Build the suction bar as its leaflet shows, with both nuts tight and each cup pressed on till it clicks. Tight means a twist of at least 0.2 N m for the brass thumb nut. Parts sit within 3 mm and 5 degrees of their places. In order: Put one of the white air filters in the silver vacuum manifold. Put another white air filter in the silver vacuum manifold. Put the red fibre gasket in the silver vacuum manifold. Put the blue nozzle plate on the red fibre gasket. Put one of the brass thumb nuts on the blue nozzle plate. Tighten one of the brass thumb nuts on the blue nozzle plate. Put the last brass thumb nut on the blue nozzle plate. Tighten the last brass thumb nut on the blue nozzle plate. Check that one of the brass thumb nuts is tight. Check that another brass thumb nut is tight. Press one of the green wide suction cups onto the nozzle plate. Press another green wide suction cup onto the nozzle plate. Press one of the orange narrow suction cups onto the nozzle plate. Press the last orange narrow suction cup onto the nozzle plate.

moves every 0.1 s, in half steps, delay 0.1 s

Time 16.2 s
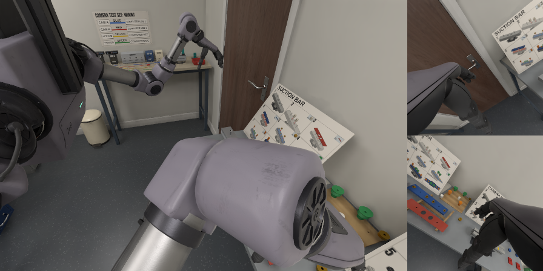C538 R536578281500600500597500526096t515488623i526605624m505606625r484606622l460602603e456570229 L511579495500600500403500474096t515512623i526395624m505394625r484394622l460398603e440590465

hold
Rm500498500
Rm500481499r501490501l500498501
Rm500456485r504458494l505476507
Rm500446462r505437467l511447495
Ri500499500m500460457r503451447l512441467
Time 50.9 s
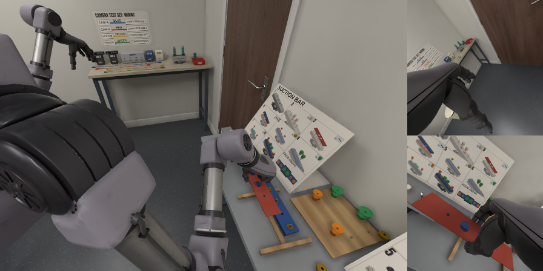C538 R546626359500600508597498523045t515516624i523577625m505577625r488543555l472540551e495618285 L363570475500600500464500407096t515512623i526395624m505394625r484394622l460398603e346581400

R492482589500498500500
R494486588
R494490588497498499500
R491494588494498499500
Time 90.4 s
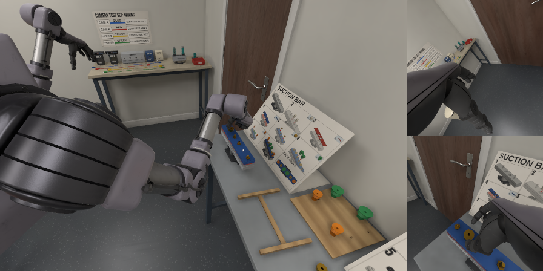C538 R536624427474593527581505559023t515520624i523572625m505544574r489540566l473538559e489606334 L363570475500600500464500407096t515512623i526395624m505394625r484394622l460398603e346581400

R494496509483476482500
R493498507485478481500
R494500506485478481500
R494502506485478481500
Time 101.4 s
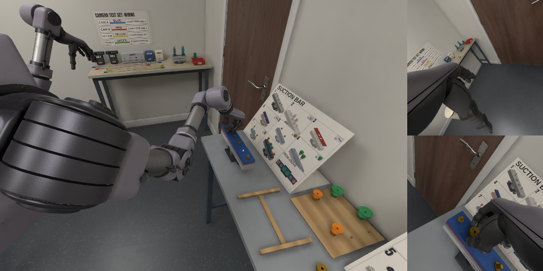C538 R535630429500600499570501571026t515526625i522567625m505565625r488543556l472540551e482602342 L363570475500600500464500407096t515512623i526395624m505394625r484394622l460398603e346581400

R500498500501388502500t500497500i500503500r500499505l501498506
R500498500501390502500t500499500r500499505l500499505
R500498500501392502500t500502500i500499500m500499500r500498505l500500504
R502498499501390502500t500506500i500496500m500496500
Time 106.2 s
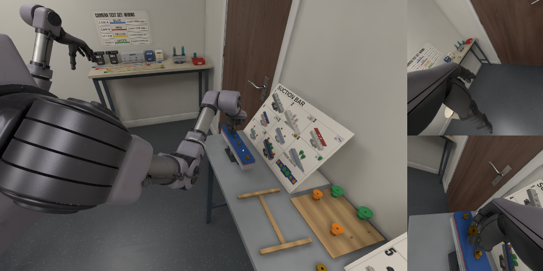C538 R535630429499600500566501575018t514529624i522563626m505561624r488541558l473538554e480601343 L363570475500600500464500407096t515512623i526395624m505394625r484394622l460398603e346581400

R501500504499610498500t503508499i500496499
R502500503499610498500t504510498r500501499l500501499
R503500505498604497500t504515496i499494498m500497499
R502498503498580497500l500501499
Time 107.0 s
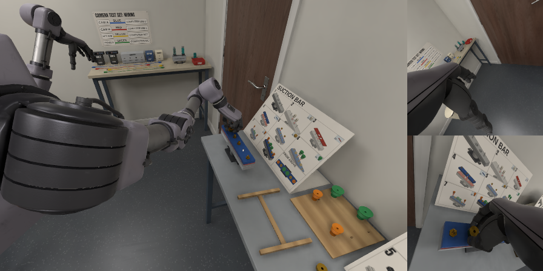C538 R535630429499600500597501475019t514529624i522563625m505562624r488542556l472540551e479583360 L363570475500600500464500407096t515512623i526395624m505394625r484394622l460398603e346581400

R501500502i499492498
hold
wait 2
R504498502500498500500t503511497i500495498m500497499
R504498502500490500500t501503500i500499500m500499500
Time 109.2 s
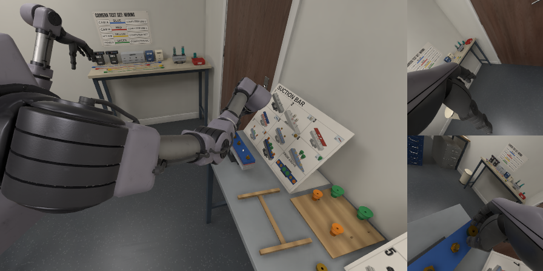C538 R535630429500600500436500577022t515528625i522565626m505564625r489540566l473537560e506585348 L363570475500600500464500407096t515512623i526395624m505394625r484394622l460398603e346581400

R500502500498546501500t504528489i499486495m500489495l500500497
R498500501498586501500t503526490m500490496r500500497
R497500502500606500500t504527490i499484495m500491496r500500497l500500498
R498500504502610499500t504525490l500500498
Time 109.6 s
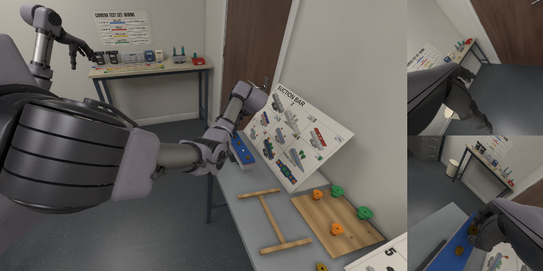C538 R535630429500600499474501597017t513531623i522565625m505562623r489540563l473537557e498597340 L363570475500600500464500407096t515512623i526395624m505394625r484394622l460398603e346581400

R498500504502612499500t505524491i499486496m500492497r500500497l500500498
R501500504499612498500t505522492i499489496m500494498r500501497l500500498
R501500504499610498500t506519494i499490497m500496499l500501498
R501500504501612497500t505517495i499492498m500497499r500501497l500501498
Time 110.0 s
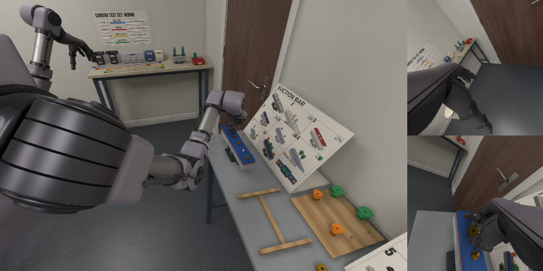C538 R535630429499600499555501584017t513530624i522563625m505561623r488541559l473538554e482602342 L363570475500600500464500407096t515512623i526395624m505394625r484394622l460398603e346581400

R501500504501610497500t505516495m500498499r500501498l500501498
R502500506499608498500t504515496i499493498m500499500
R503500505499608498500t504514496r500501499l500501499
R503500505499602498500t504514496i500494498l500501499
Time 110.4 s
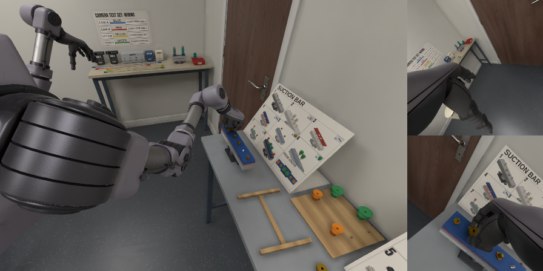C538 R535630429499600500599501517018t513529624i522563625m505561624r488542556l473539552e477592353 L363570475500600500464500407096t515512623i526395624m505394625r484394622l460398603e346581400

R503500505498570497500t502506499i500498500m500499500
Rt501500500i500501500m500500499r500499501l500499501
R504500502500474500500m500500499l500499501
R501500502500426500500t502500500i500502500
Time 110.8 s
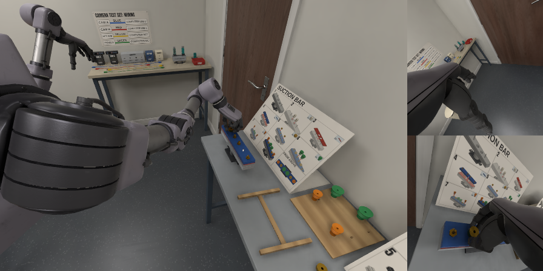C538 R535630429500600500598500479021t512527624i522563625m505562624r488542556l473539552e478586358 L363570475500600500464500407096t515512623i526395624m505394625r484394622l460398603e346581400

R500500500500400500500m500501500
R499500498500392500500t500500499i500503500m500501500
R500498500502392499500t500496499i501506500m500506500r500500501l500500501
R502500499502390499500t500495500m500506501r500499505l500499504
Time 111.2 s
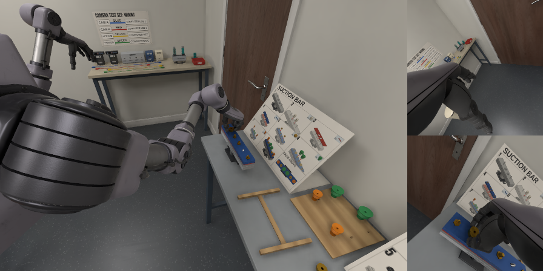C538 R535630429499600499586501551025t514525624i522566625m505564624r488542557l473539552e479600345 L363570475500600500464500407096t515512623i526395624m505394625r484394622l460398603e345581400

R502500499501392502500t501496500m500505501r500499505l500499505
R500500500501390502500t501499500i500502500m500503501r500499506l500499505
R500498500501390502500r500499504
R499498498501390502500r500500504l500500502
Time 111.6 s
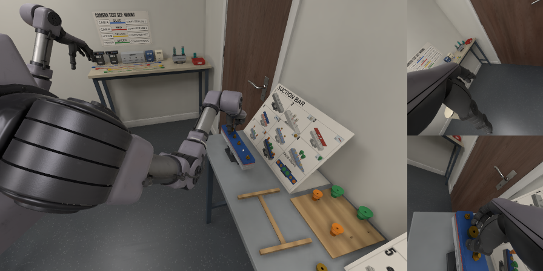C538 R535630429501600499520500598034t515521624i523571625m505570625r489540563l473537558e492601339 L363570475500600500464500407096t515512623i526395624m505394625r484394622l460398603e345581400

R499498498499392503500t500504500i500497500m500497500r500500502
R502498499499390503500m500496500l500500501
R502496499501420504500i500497500m500496500
R500496500501462504500t500503501i500496501m500496501
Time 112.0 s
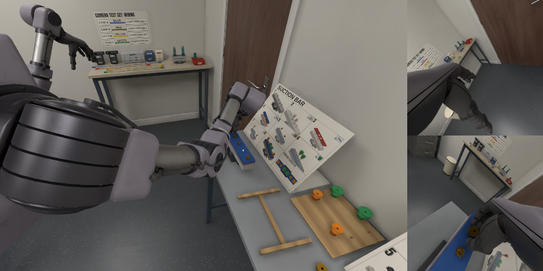C538 R535630429501600500444500583028t515525624i522569625m505567625r489540566l473537559e505587346 L363570475500600500465500407096t515512623i526395624m505394625r484394622l460398603e346581400

hold
R499502498498502501500t500504500i500495500m500497500
R500502500500532500500t500504499m500497499
R500502500499576498500t501512497i499493498m500494498r500500498l500500498
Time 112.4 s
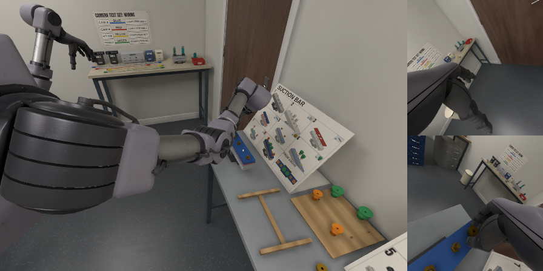C538 R535630429500600500440500580021t515528625i522565626m505563625r489540566l473537560e504588346 L363570475500600500464500407096t515512623i526395624m505394625r484394622l460398603e346581400

R497502499500602500500t502518495i499490497m500492497r500500497
R498500501500610500500t503518495m500492497r500500497l500500497
R499500503500610500500t503517495i499490497r500500497
R499500503500610500500t503514496i499491498m500494498r500500497l500500498
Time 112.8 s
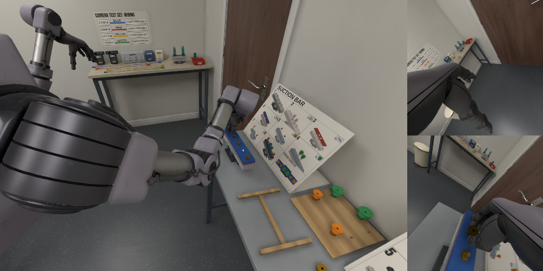C538 R535630429500600499510501600018t514530624i522564625m505561625r489540563l473537557e491601339 L363570475500600500464500407096t515512623i526395624m505394625r484394622l460398603e346581400

R499500503502612499500t503513496i499493498m500496498r500500497l500500498
R499500503501610497500t503510497i500495498m500497499r500500497l500500498
R501500504499612498500t503509498i500496499m500499500r500501497l500501498
R501500504499612498500t503508498i500497499l500501498
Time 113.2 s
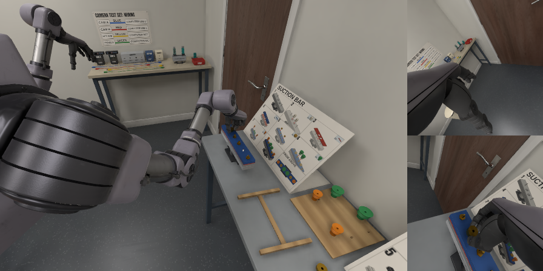C538 R535630429499600500580501560018t514528624i522563625m505560624r489540559l473537554e478600346 L363570475500600500464500407096t515512623i526395624m505394625r484394622l460398603e346581400

R501500504499610498500t503510498l500501498
R502500506499604498500m500498499r500501499
R502498506498582497500l500501499
R502496503498540497500t504511498r500501499l500501499
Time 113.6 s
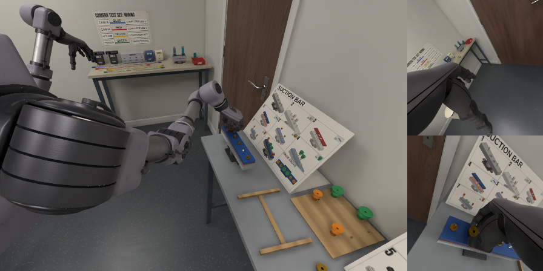C538 R535630429499600501599501485019t513527624i522562625m505561625r488542557l473539552e479585359 L363570475500600500464500407096t515512623i526395624m505394625r484394622l460398603e346581400

Rt505512497i500497499r500501499
R504498502500502500500m500496498l500501499
hold
Rt504512497i500495499
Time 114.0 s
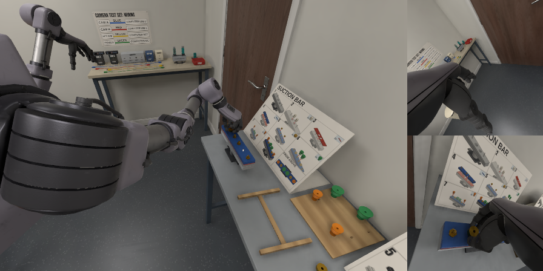C538 R535630429500600500597500474019t514528624i522563625m505561625r488543556l472540551e479583360 L363570475500600500464500407096t515512623i526395624m505394625r484394622l460398603e346581400

R501498502t504514497m500496498
hold
Rm500495498
Rt504513497
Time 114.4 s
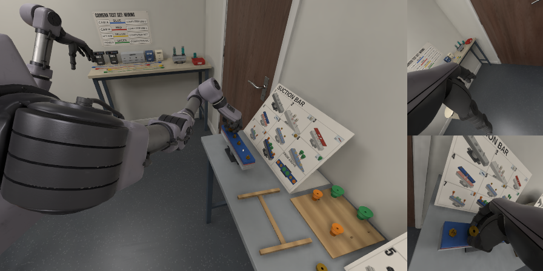C538 R535630429500600500597500474019t514529624i522563625m505561625r488543556l472540551e479583360 L363570475500600500464500407096t515512623i526395624m505394625r484394622l460398603e346581400

R501500502
hold
hold
hold
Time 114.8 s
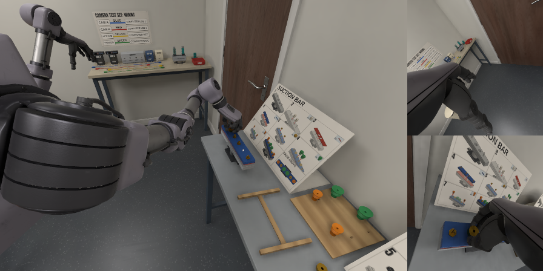C538 R535630429500600500597500474018t515529624i522563625m505561625r488543556l472540551e479583360 L363570475500600500464500407096t515512623i526395624m505394625r484394622l460398603e346581400

R504498502500498500500t503509498i500496499m500496499
R505498504500488500500t501503500i500499500m500499500
R503498505500452500500t500499500i500501500m500501500
R503500505500416500500
R500500500500396500500i500501500
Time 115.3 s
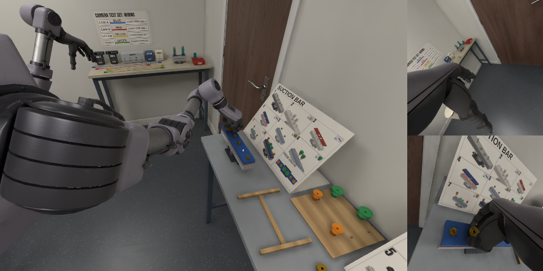C538 R535630429499600500600501499022t515526625i522564625m505563625r488543556l472540551e477592353 L363570475500600500464500407096t515512623i526395624m505394625r484394622l460398603e346581400

R499500498500392500500t500500499i500502500m500500499
R501500497502390499500t500498500i500504500m500503500
R502500499502388499500t500494500i501507500m500509500r500499503l500499502
R500498500500388500500t500495500r500499505l500499504
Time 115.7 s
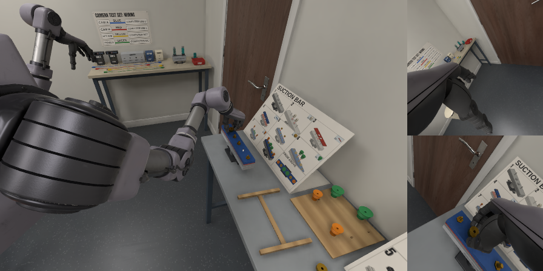C538 R535630429500600500570500571026t515525624i522567625m505565625r488543556l472540551e482602342 L363570475500600500464500407096t515512623i526395624m505394625r484394622l460398603e346581400

R500498500500388500500t500498500m500505500r500499505l500499504
R500498500501388502500r500499505l500499505
R500498500501390502500t500503500i500498500m500499500r500498506l500498505
R502498499501390502500t500506500i500495500m500496500
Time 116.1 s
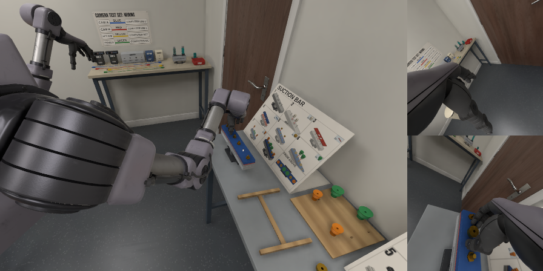C538 R535630429501600499493501600035t515522625i523572625m505572625r489541563l473538557e497597340 L363570475500600500464500407096t515512623i526395624m505394625r484394622l460398603e345581400

R502498499501396504500t500506500m500496500
R500496500501432504500t500505500i500495500m500496500
R500496500501470502500t500505500i500495500m500496501
R498502497498494501500t500500499m500496500
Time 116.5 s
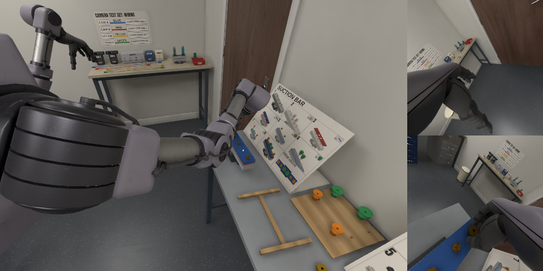C538 R535630429500600500437500578024t515528625i522566625m505567625r489540566l473537559e505585347 L363570475500600500464500407096t515512623i526395624m505394625r484394622l460398603e346581400

R499500498498508501500t501511497i500495498m500497498r500500499
R500502500500546500500t503523492i499489496m500492496r500500497l500500498
R500502500500586500500t503529489i499486495m500490495
R497500502500604500500t504528489i499484495m500491496r500500497l500500497
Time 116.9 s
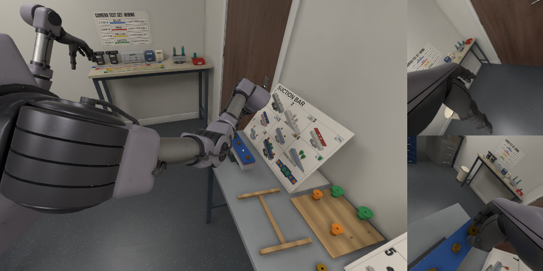C538 R535630429500600500456501590017t514531624i522565625m505562623r489540564l473537558e501594342 L363570475500600500464500407096t515512623i526395624m505394625r484394622l460398603e346581400

R498500504500610500500t505528489i499483494m500490496r500500497
R498500504502612499500t506527490i499484495r500500497l500500498
R501500504502612499500t506525490i499486495m500492497r500500497l500500498
R501500504499610498500t505522492i499489497m500495498r500501497l500500498
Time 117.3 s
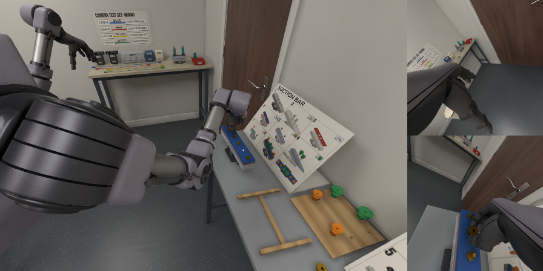C538 R535630429499600500536501593017t513531624i522564625m505561623r489540561l473537555e486602340 L363570475500600500464500407096t515512623i526395624m505394625r484394622l460398603e346581400

R501500504499610498500t505520494i499490497m500497499r500501497l500501498
R502500506501610497500t504518494i499491497m500498499l500501498
R502500506499610498500t505516496i499492498r500501498l500501498
R503500505499610498500t505516496i499494499m500499500
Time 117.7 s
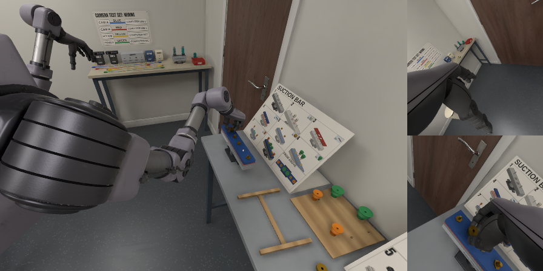C538 R535630429498600500593501536017t513530624i522563625m505561623r488541557l473538553e477596350 L363570475500600500464500407096t515512623i526395624m505394625r484394622l460398603e346581400

R503500505498600497500t505515496r500501499l500501499
R502500503498568497500t502507498i500498499m500499500
Rt500501500i500500499m500500499r500499501l500500501
R502500503500472500500t501500500i500501500l500499501
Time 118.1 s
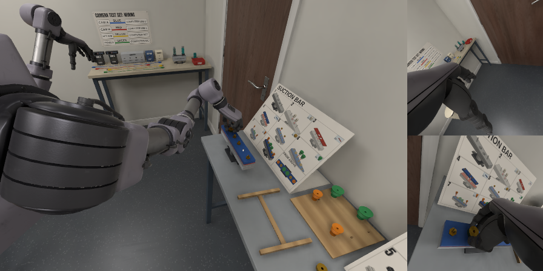C538 R535630429500600500597500477019t512528624i522563625m505562624r488542556l472539552e479583359 L363570475500600500464500407096t515512623i526395624m505394625r484394622l460398603e346581400

R502500503500426500500t501500500i500501500m500501500
R500500500500402500500i500502500
R500500500500392500500t500500499i500503500m500502500
R500500500500392500500t501495499i501506500m500506500r500500501l500500501
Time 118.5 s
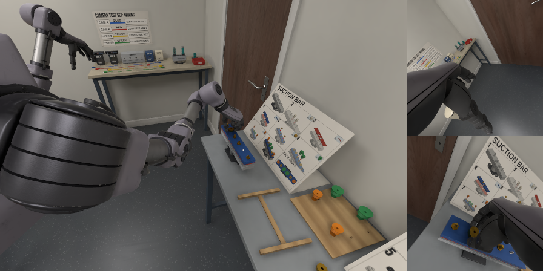C538 R535630429499600500595501532023t513526625i522565625m505563624r488541557l473538553e477598348 L363570475500600500464500407096t515512623i526395624m505394625r484394622l460398603e345581400

R502500499502392499500m500507501r500499505l500499504
R502500499503392501500t502496500i500504500r500499506l500499505
R499500498501392502500t501499500r500500506l500500505
R500498500501390502500t501500501m500501501r500500504
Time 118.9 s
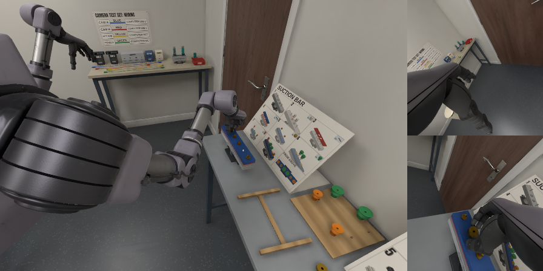C538 R535630429500600500550500587033t514522624i523570625m505570624r489540562l473537556e484603341 L363570475500600500464500407096t515512623i526395624m505394625r484394622l460398603e346581400

R500496500501390502500i500501501m500501501r500500503l500500502
R502498499499390503500t500504500i500498500m500497500
R502498499499392503500t500506500i500496500m500495500
R500496500501420504500i500495500m500495500
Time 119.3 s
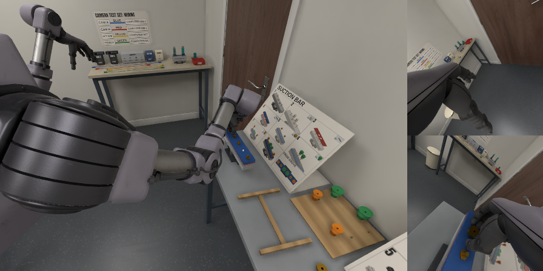C538 R535630429501600500460501591031t515523624i523570625m505569625r489540566l473537559e503590344 L363570475500600500464500407096t515512623i526395624m505394625r484394622l460398603e345581400

R499496498501462504500t500504500i500496500m500496500
Rt500504500i500495500m500496500
R499502498498502501500t500504499i500498499m500498499
R501500502500532500500t502515495i499493498m500493497r500500498l500501498
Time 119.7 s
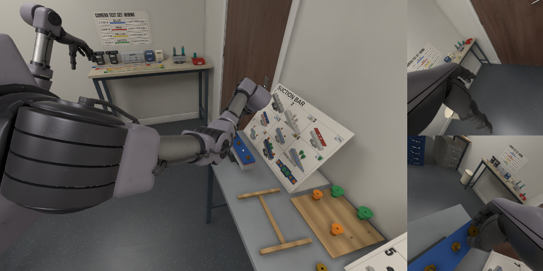C538 R535630429500600500437500577021t515528624i522565625m505564625r489540566l473537560e505585347 L363570475500600500464500407096t515512623i526395624m505394625r484394622l460398603e346581400

R501502502499576498500t503527490i499487496m500488495r500500497l500500497
R497502499500602500500t504530488i499485495m500488495r500500497
R497502502500610500500t504529488i499484495m500488495r500500497l500500498
R498502504500612500500t505528489r500500497l500500498
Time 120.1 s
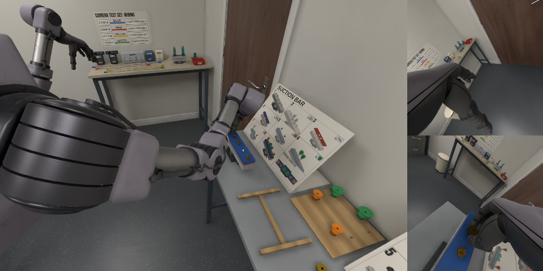C538 R535630429500600500489500599016t514531624i522564625m505561624r489540563l473537557e495600339 L363570475500600500464500407096t515512623i526395624m505394625r484394622l460398603e346581400

R498500504500610500500t505526490i499486496m500490496r500500497l500500498
R498502504500610500500t505524491i499489496m500492497r500500497l500500498
R499502506499612498500t504520493i499491497m500495498r500501497l500501498
R501502504499610498500t504516495i499493498m500497499r500501497l500501498
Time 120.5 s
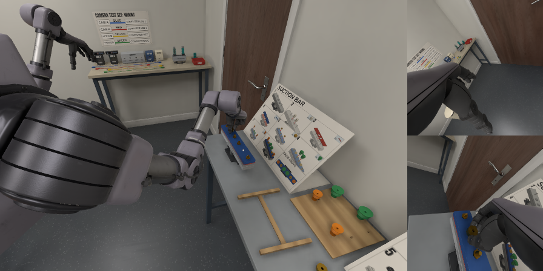C538 R535630429498600500567501575017t514530624i522563625m505560624r489540559l473538554e480601343 L363570475500600500464500407096t515512623i526395624m505394625r484394622l460398603e346581400

R501500504499610498500t504514496i500495499m500498499l500501498
R502500506498606497500i500496499r500501499l500501498
R502502506498604497500t504514497
R503500505499584498500t505517495i500495498m500497499r500502499l500501499
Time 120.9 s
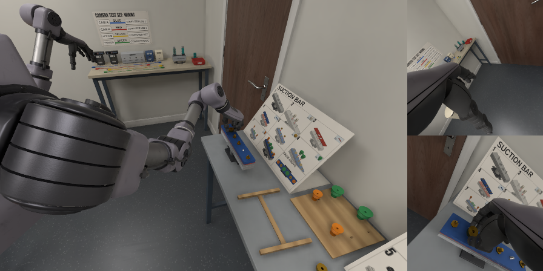C538 R535630429499600500600501503018t513529624i522563625m505560624r488541557l472539552e478589356 L363570475500600500464500407096t515512623i526395624m505394625r484394622l460398603e346581400

R502498503499544498500t506519494i500494498m500495498
Rt507521494
Rt507521493i499493498m500494497
Rt507522493i499491498m500493497
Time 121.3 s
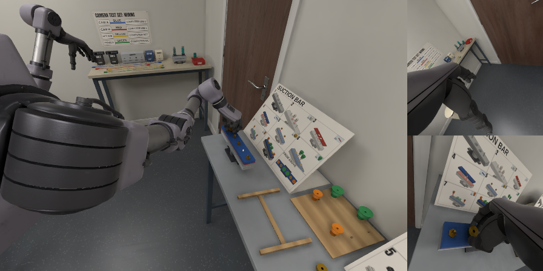C538 R535630429500600500597500475018t513529624i522563625m505561624r488543556l472540551e479583360 L363570475500600500464500407096t515512623i526395624m505394625r484394622l460398603e346581400

R501498502500500500500
hold
hold
hold
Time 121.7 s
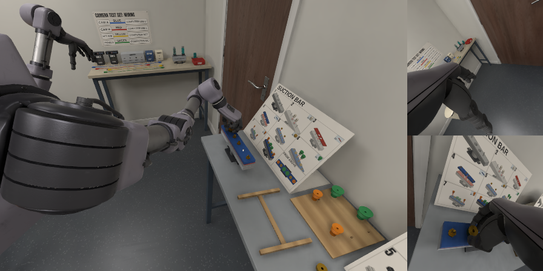C538 R535630428500600500597500474017t515530624i522564625m505561624r488543556l472540551e479583359 L363570475500600500464500407096t515512623i526395624m505394625r484394622l460398603e346581400

R505500504500498500500t503514496i499493498m500496498
R506500506500488500500t501503500i500498500m500499500
R506500506500454500500t500499500i500501500m500501500
R503500505500416500500
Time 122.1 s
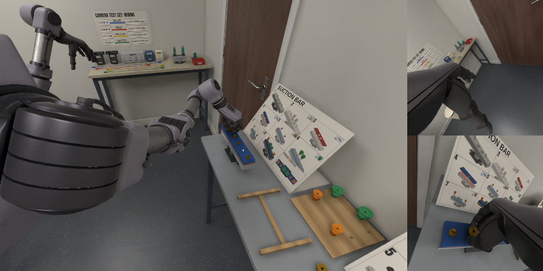C538 R535630429499600500599501489021t514527625i522564625m505562624r488543556l472540551e478587357 L363570475500600500464500407096t515512623i526395624m505394625r484394622l460398603e345581400

R501502502500396500500i500502500m500501500
R500502500499392498500t500501499i500502500
R502500499501390497500t500498500i500504500m500503500
R503500498502390499500t499495500i501506500m500508500r500498504l500499503
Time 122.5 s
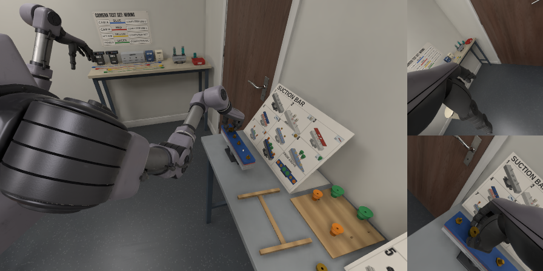C538 R535630429500600499577500564025t515526624i522566625m505564624r488543556l472540551e479601344 L363570475500600500464500407096t515512623i526395624m505394625r484394622l460398603e345581400

R501498497501390502500t500495500r500499505l501498505
R500498500501390502500t500497500m500505501r500499505l501498506
R500498500501390502500t501500500r500499505l500499505
R500498500501388502500t500503500i500499500m500500501r500498505l500500504
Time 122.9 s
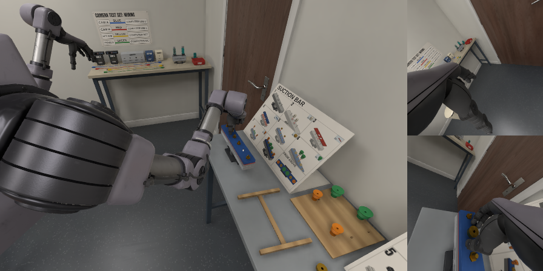C538 R535630429500600499505501600035t515521624i523571625m505571625r489541562l473537557e493600339 L363570475500600500464500407096t515512623i526395624m505394625r484394622l460398603e345581400

R502498499501388502500t500506500i500495500m500496500r500499504
R502498499501396502500m500495500
R501496497501430502500t500504500i500495500m500495500
R499496498501470502500t500504500i500496500m500496500
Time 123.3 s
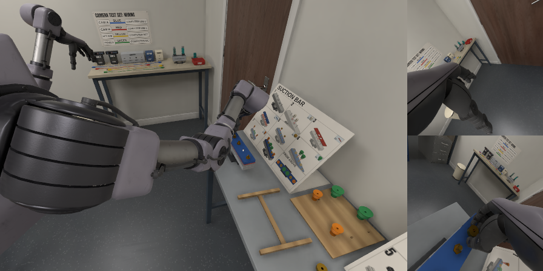C538 R535630429501600500439500579024t515527624i522566625m505566625r489540566l473538560e505586347 L363570475500600500464500407096t515512623i526395624m505394625r484394622l460398603e346581400

Rt500501500i500499500m500499500
R500502500498508501500t501513497i499493498m500494498r500500498l500500498
R501502502498546501500t503525491i499487496m500489495r500500497
R499500503500586500500t503528488i499485494m500487494r500500497l500500497
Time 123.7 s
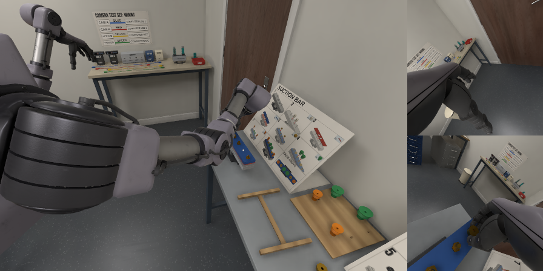C538 R535630429500600499448501586018t515531624i522565625m505562624r489540564l473538558e504589345 L363570475500600500464500407096t515512623i526395624m505394625r484394622l460398603e346581400

R498500501502606499500t503525490i499486495m500492496r500500497
R499500503502612499500t504524492i499486496m500491497r500500497l500500498
R498500504500610500500t504522492m500492497r500500497l500500498
R501500504500610500500t504521493i499488497m500493498r500500497l500500498
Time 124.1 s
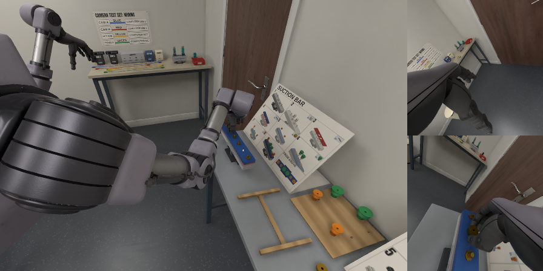C538 R535630429499600499526501597017t513530624i522564625m505561624r489540560l473538555e490602339 L363570475500600500464500407096t515512623i526395624m505394625r484394622l460398603e346581400

R501500504499612498500t504518494i499491497m500495498r500501497l500500498
R501500504499612498500t504514496i499493498m500498500l500501498
R501500504501610497500t504512497i500494498m500499500r500501498l500501498
R501500504498610497500t504511497i500496499m500500501r500501498l500501498
